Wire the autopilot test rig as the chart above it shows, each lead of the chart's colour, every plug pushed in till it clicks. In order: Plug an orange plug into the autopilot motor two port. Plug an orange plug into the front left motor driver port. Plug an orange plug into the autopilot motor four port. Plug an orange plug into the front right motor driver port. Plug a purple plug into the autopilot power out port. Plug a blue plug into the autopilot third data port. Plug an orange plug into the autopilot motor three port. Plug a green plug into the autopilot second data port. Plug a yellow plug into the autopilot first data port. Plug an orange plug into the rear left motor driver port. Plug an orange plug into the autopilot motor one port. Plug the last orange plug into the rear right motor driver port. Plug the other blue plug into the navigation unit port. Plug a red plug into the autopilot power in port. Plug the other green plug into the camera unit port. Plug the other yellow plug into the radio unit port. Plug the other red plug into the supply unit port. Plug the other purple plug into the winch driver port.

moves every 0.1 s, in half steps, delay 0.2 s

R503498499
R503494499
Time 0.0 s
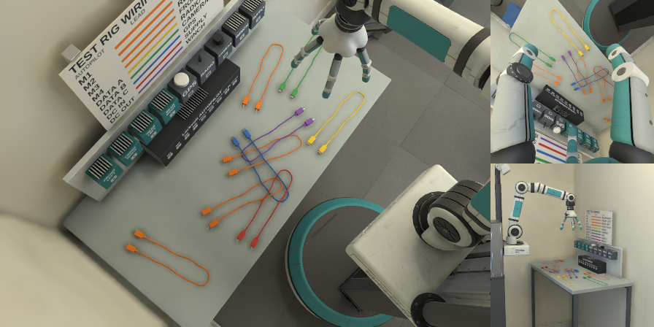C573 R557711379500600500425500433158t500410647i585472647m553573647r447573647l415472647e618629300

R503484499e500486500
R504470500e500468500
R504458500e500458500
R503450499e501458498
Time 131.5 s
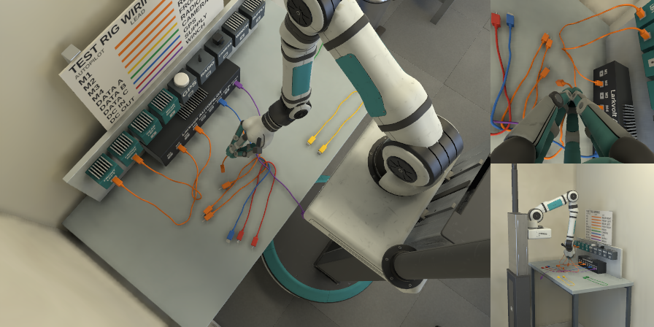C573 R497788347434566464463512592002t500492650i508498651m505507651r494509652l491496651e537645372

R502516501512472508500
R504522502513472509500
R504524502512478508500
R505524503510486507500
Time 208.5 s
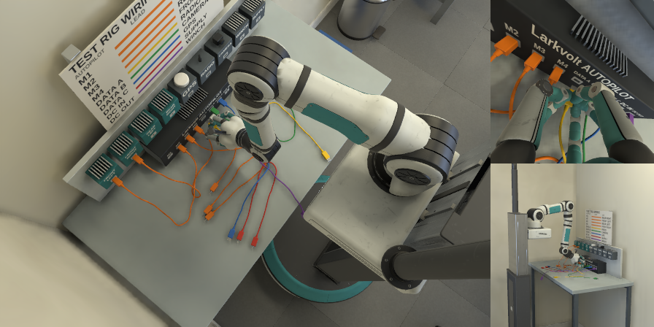C573 R480805376437558551574525562008t500489639i506497637m507508639r498514641l488489641e511667348

hold
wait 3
R504498502
hold
hold
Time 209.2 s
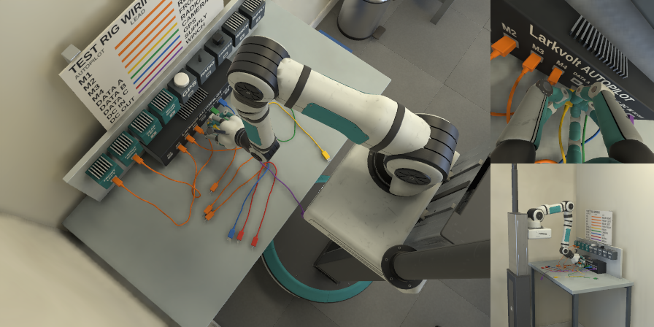C573 R480805376437558551574525562008t500489639i506497637m507508639r498514641l488489641e511667348

hold
R501500503495502502500
R499500506488504501500
R498498508487504500500
R497498505487504500500
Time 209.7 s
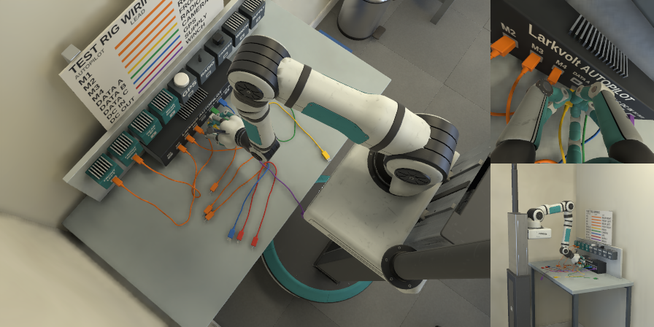C573 R480806377437560550575527561008t500489639i506497637m507508639r498514641l488489641e512666349

R497498505491504500500
R495498506
R493498505
R493498505
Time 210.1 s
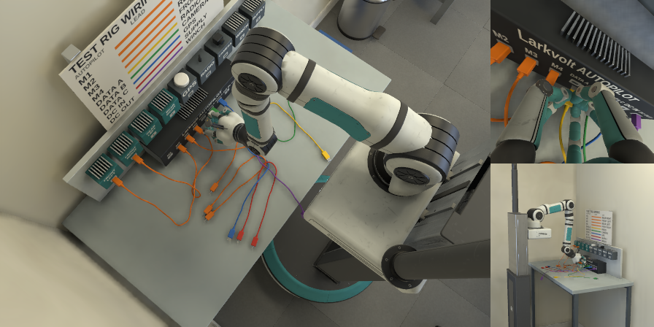C573 R479806378439563547576532556008t500489639i506497637m507508639r498514641l488489641e513664350

R493498510
R492498512
hold
R493496505
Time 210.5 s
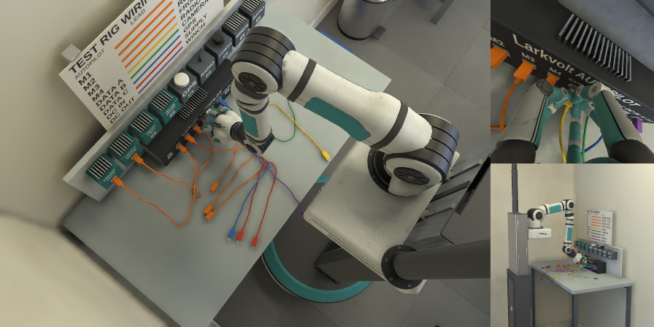C573 R477806379439564547576531556007t500489639i506497636m507508639r497514641l488489641e514664351

hold
R495496506
R494496508
R487496512498500499500
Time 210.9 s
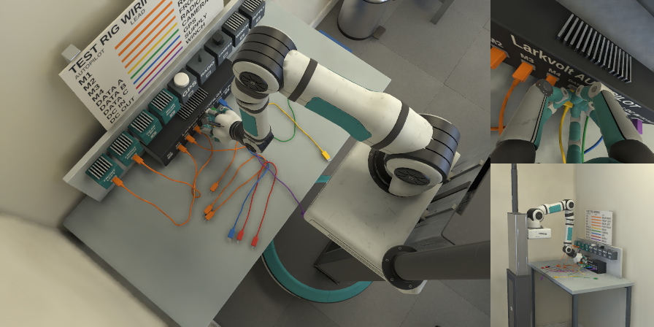C573 R477806379439564547577531556007t500489639i506497636m507508639r497514641l488489641e514664351

R484496514496500496500
R480494517496500496500l520515484
R480494517497500496500
R484496514
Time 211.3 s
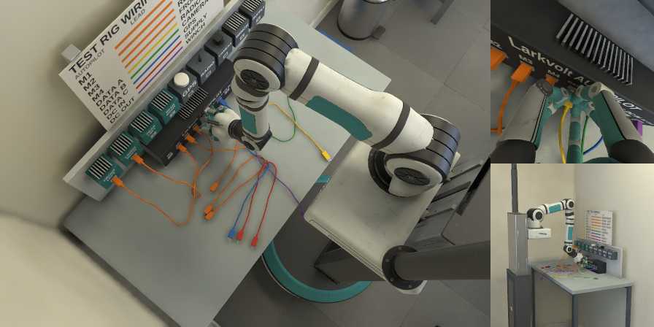C573 R476806380441567545577531556008t500489639i506497636m507508639r497514641l488489641e515662352

hold
hold
R495498506t500506496i493503495m491489491r508483487l518511487
R502498501t500497501i505499503m499499499r501494496l506506496
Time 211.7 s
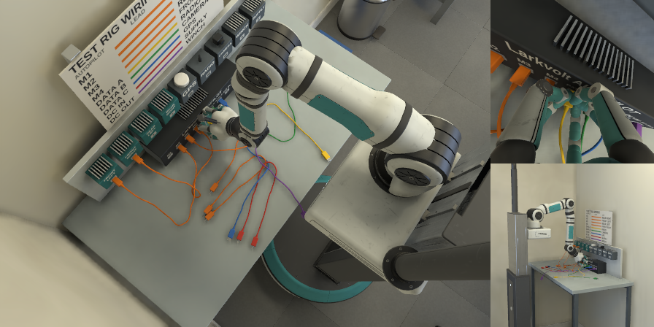C573 R475805380442568544578530555008t500489639i504498636m507508639r497514641l488489641e515661352

R505498498t500486506i518495509m507511506r491507504l491500503
R506498496t500482507i523493510m511516508r487512506l485498505
R509498496i526493510r486512505l483499505
R509496496i527492509r487508504l485502504
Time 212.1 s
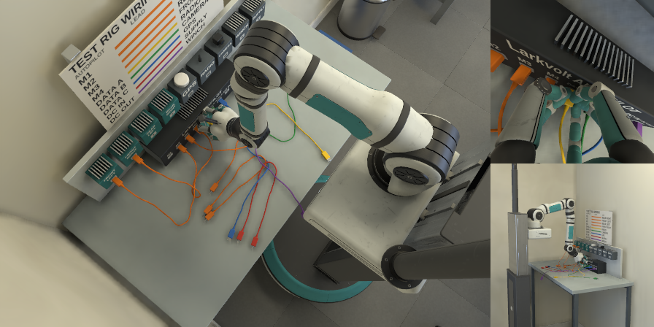C573 R476806380442568544578530555025t500478644i511496640m512515643r492519644l482489643e514661351

R513494493i525493507m503505501r494502501l494503501
R516494490i523493506m501505501r498499500
R522492487t500499500i518494504m502506501l501500500
R528488480i512495502m502507501
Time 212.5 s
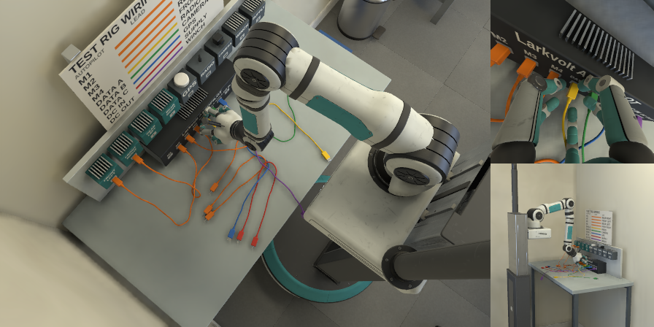C573 R479805377442568545578530556043t500470647i532490647m517521646r481526647l470491647e514661350

R533480474497496501500i501499500m501504501
R531470469495492502500t500498500i492502498m501501500r499501500l499500500
R518462473490480502500t500497500i490503498m501501500r498503500l497499500
R504460479487468503500i492502498
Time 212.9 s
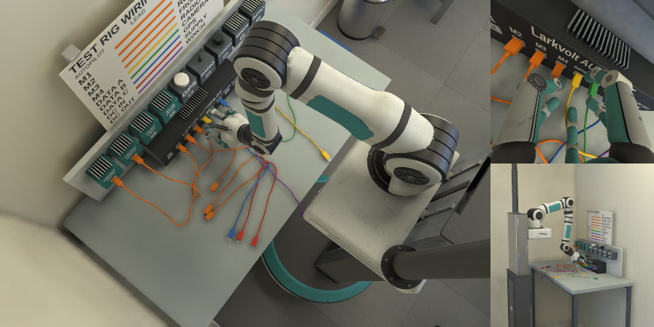C573 R485801372440568542576532557047t500469647i540487649m519527647r482525647l471490647e515657349

R498460486487460503500m501500500r499502500
R499462488490452502500i498501499
R505468480497448501500
R516476463504444500500
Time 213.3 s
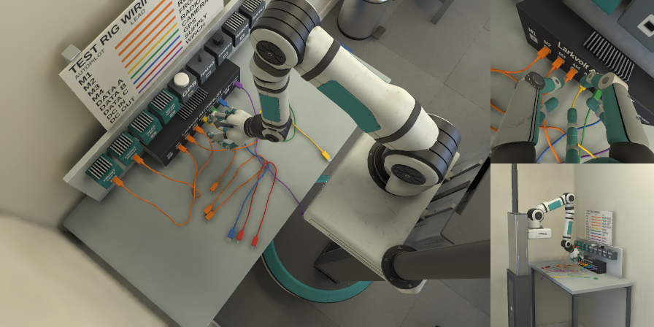C573 R484793367431570517556538574052t500466647i533489647m520527647r480527647l468489647e525647359

R516488437510444503500
R513500417510444507500
R508508417507444508500
R505512431505444507500
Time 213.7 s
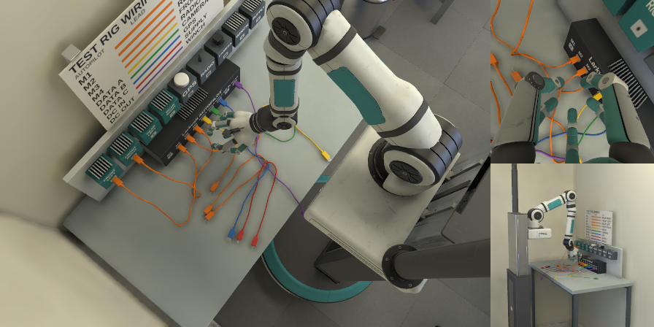C573 R487790353428569492521533592052t500466647i532490647m520527647r480527647l468489647e528645362

R503512445504444504500
R501514453504444504500
R499514457504446506500
R499514462504448506500
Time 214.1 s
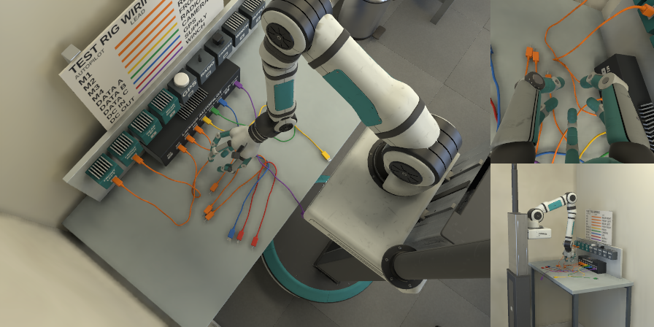C573 R487793339434567465480529594052t500466647i532490647m520527647r480527647l468489647e527649363

R497516465504456504500
R496518469504464504500
R494520472503476504500
R495520479501486503500
